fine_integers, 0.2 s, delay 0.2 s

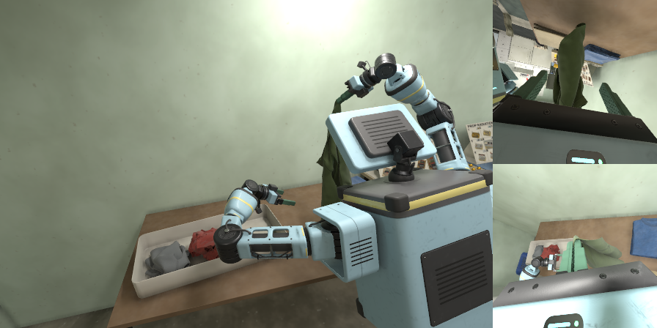R 473 -51 709, 69 37 -62, 26 -93 -26, 2. L 463 222 291, 6 -89 -46, 100 6 0, 100. Base. Camera -428 635 906, 89 -23 -40, -29 -95 -9
47349,-5136,70885,-25457,-1893,-11230,201,46312,22201,29140,14910,15878,-9122,10000,0,0,0

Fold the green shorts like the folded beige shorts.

47225,-5177,71160,-25680,-4122,-11945,0,46265,22223,29202,14912,15872,-9113,10000,-8,-2,-1
